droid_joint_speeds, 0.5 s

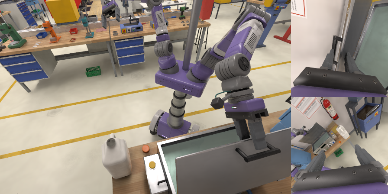R joints -2 -22 -43 86 26 88 125, 269 -422 601, 67 50 -55, 34 -87 -37, 94. L joints 4 23 2 84 108 -49 -15, 602 391 453, 54 54 -64, -45 -45 -77, 35. Torso joints 355. Camera 903 242 826, -58 -41 -70, -53 85 -6

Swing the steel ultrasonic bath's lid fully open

[0.00, 0.00, -0.01, 0.00, 0.00, 0.00, 0.00, 0.00, 0.21, 0.46, 0.04, -0.89, 0.13, 0.10, -0.47, 0.63, 0.000]
